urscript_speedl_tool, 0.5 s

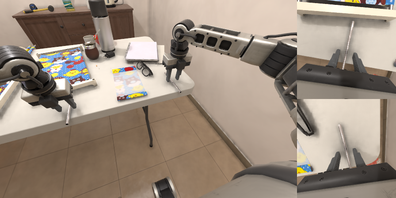R 117 339 469, -2 100 6, 94 0 33, 39. L -307 337 287, -7 97 23, 95 0 32, 40. Camera 365, 0 72 70, 100 0 0

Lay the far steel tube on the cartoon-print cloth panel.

speedl(in_tool([-0.001, -0.001, 0.026, 0.00, 0.00, 0.00]), a=5) # right
rq_move(164) # right
speedl(in_tool([-0.005, 0.000, 0.024, 0.00, 0.00, 0.00]), a=5) # left
rq_move(163) # left
